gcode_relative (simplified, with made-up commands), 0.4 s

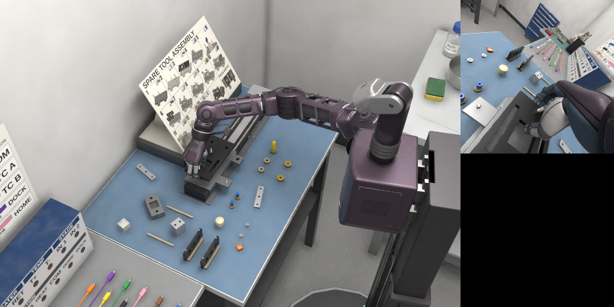R 571 -186 955, -3 -3 -100, 28 96 -3, 36, tips 12 14 105, 19 63 105, 4 63 105, -8 36 47, -18 35 43. Base. Camera 199 943 2391, 15 -64 -75, -98 -21 -2

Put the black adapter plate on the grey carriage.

G91 G1 X0.0 Y0.1 Z-8.2 A0.0 B0.0 C0.0 S21.4
